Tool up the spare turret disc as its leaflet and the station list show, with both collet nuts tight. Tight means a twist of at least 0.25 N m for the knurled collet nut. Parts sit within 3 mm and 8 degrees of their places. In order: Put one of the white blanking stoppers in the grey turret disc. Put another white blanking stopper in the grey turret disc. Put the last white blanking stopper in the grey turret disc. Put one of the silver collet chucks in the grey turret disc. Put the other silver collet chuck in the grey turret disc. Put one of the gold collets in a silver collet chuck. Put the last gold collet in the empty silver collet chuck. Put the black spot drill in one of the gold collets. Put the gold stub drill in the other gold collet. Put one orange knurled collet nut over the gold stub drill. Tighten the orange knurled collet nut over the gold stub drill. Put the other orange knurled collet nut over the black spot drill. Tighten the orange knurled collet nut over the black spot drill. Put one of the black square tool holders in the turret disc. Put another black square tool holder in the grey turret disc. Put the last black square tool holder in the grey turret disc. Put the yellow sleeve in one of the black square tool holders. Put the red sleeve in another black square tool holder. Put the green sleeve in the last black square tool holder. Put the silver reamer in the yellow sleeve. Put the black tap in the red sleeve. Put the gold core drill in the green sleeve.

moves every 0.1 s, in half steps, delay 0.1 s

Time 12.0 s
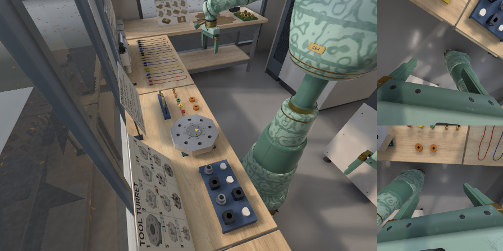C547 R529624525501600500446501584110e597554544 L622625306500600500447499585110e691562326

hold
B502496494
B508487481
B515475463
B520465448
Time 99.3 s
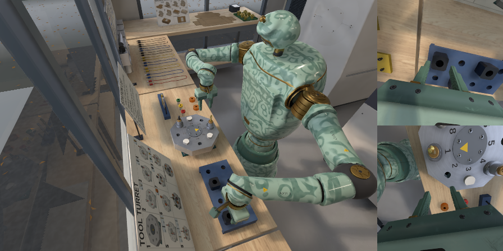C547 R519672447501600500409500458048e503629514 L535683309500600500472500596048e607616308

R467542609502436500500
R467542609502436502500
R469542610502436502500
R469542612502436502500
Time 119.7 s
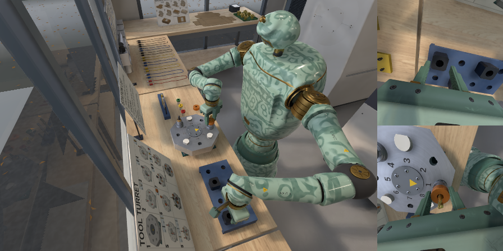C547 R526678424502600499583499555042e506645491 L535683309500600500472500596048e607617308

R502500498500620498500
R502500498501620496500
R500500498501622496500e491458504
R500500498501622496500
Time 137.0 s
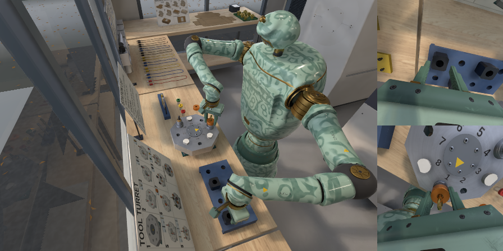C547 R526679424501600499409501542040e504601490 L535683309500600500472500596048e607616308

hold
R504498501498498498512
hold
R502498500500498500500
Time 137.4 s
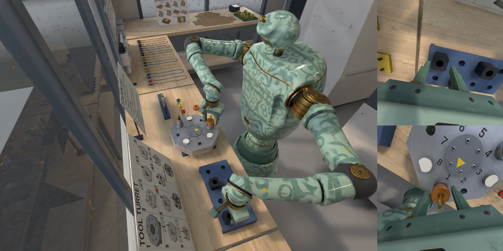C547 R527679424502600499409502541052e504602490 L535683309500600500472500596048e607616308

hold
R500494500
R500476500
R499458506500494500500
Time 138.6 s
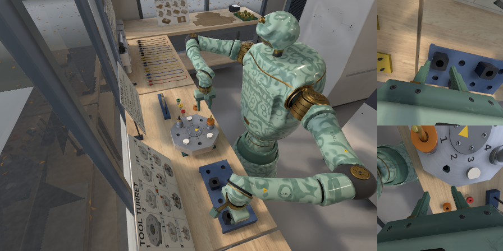C547 R518679452501600499406500466052e503611521 L535683309500600500472500596048e607617308

R472546596503430503500
R475546595502430502500
R475546591502432502500
R477546583502438502500
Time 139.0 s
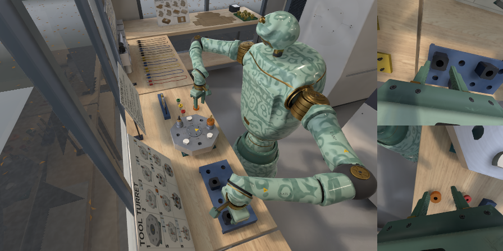C547 R512689472500600499435499424052e512622542 L535683309500600500472500596048e607617308

R482544562502452500500
R489538539502470500500
R496522520502486502500
R499506506
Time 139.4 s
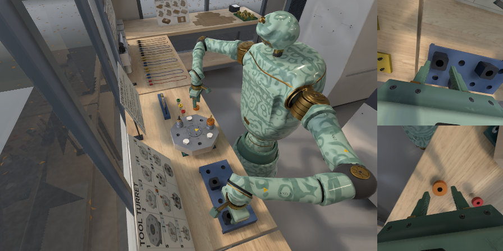C547 R509697484500600500461500408052e521627553 L535683309500600500472500596048e607617308

hold
hold
hold
R500516498500500500509
R498532498
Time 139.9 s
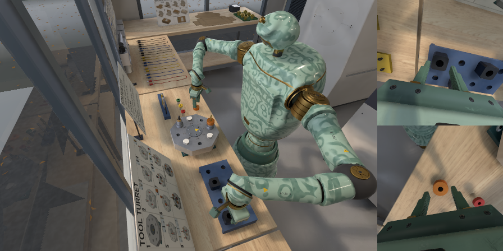C547 R509698484500600500462500408052e521628554 L535683309500600500472500596048e607617308

R498536500
R500530500
R502518500500500500500
hold
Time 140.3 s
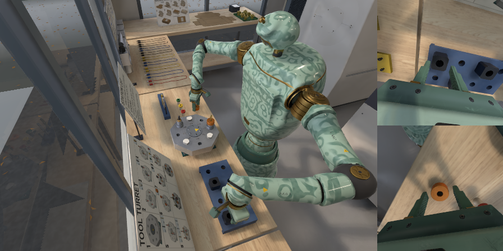C547 R508705484500600500462500408061e521631553 L535683309500600500472500596048e607617308

hold
hold
R500498500500500500460
R500498500500500500460
R500500500500500500460
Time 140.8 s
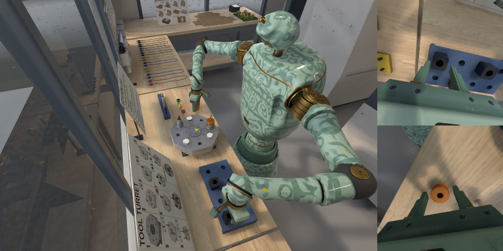C547 R508705484500600500462500408054e521631553 L535683309500600500472500596048e607617308

R502500500500500500490
R502486500500498500490
R500464498500498500490
R495438487500490500500
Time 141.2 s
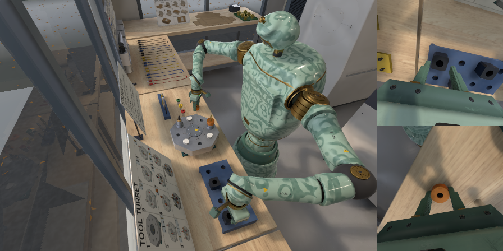C547 R509704484500600500462500407041e521631553 L535683309500600500472500596048e607617308

R490416473500476500500
R481410455500458500500
R475416439500444500500
R469428427502432500500
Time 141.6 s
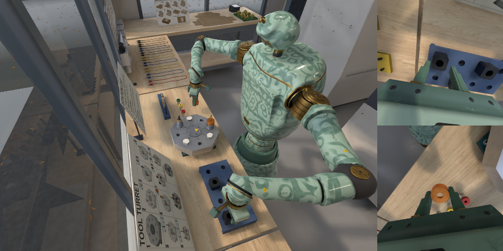C547 R506689478500600499479499402041e517624550 L535683309500600500472500596048e607617308

R465440420500426500500
R463450418500426500500
R465454418500426500500
R465454418500424500500
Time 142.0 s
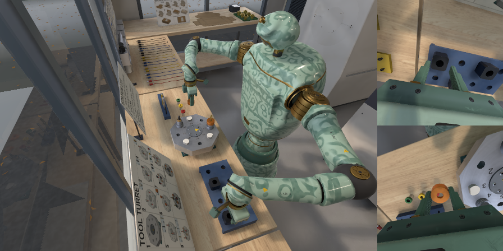C547 R499676462501600500531500405041e508620534 L535683309500600500472500596048e607617308

R465456418498424502500
R465458418498424502500
R465460418500424502500
R467470421500426502500
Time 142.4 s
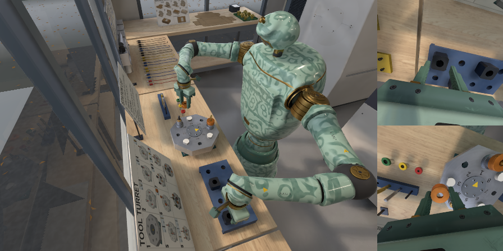C547 R491666444501600500577499436041e502618515 L535683309500600500472500596048e607617308

R468488425498430502500
R476514443498448502500
R488540473500474502500
R495540495
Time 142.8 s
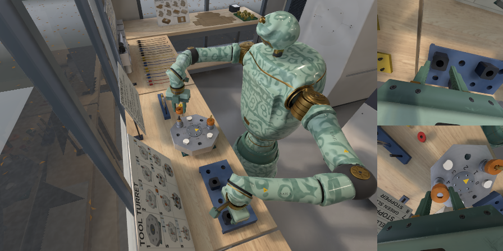C547 R485664428502600500598498480041e501621498 L535683309500600500472500596048e607617308

R499522504
hold
hold
hold
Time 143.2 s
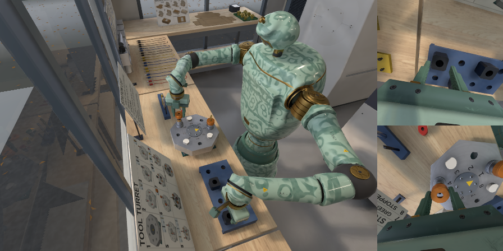C547 R484669428501600500599499484041e501626497 L535683309500600500472500596048e607617308

R500506500
R498516500
R498526500
R500532500
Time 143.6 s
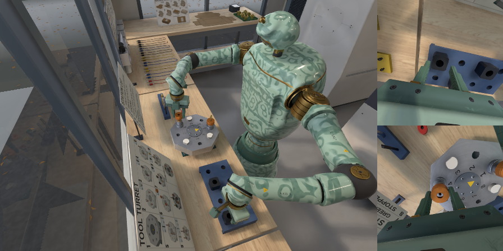C547 R484672427501600500599499483041e501627497 L535683309500600500472500596048e607617308

R502530500
R502522500
R502510500
hold
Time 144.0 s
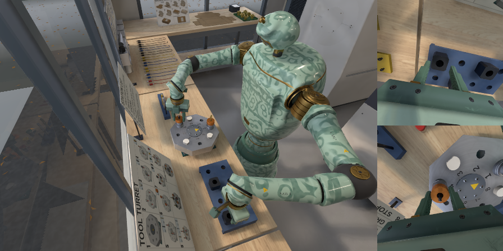C547 R484677427501600500599499483041e502631497 L535683309500600500472500596048e607617308

hold
R500502502500546500500
R502500502500594500500
R502498502500614500500
R502498500500614500500
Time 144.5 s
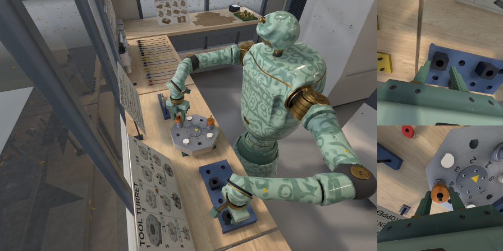C547 R484677427501600500588499452041e501629498 L535683309500600500472500596048e607617308

R502498500500614500500
R502498500500614498500
R502498500498614498500
R502498500498614500500
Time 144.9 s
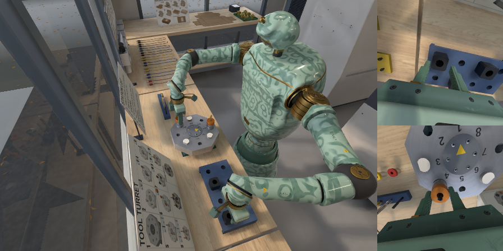C547 R484677427500600500522500403041e501622498 L535683309500600500472500596048e607617308

R502498500498614500500e502462500
R502498500498614498500
R502498500498614498500
R502498498500614498500
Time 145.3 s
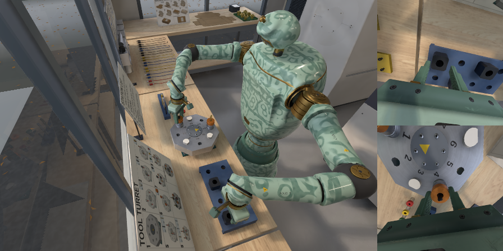C547 R484677428500600499442500419041e501615498 L535683309500600500472500596048e607616308

R502498498500614498500
R502498498498614498500
R502500500500614500500
R502498500500614500500e507462489
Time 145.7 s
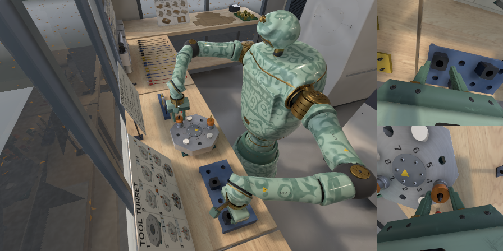C547 R484677427501600499401501490041e502609497 L535683309500600500472500596048e607616308

R502498500500614498500
R504498501500614498500
R504500501500616498500
R504500499498614498500e512462484
